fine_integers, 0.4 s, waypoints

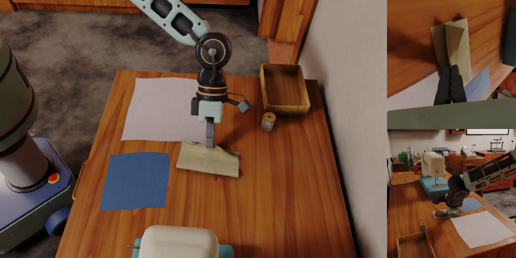R 386 -663 11, -39 -40 -83, -64 -53 56, 2. Camera 96 -955 633, 39 47 -79, 76 -65 -1
38595,-66253,1081,23350,-10679,-2698,191

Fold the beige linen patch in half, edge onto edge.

38615,-66251,857,23155,-10598,-2742,282
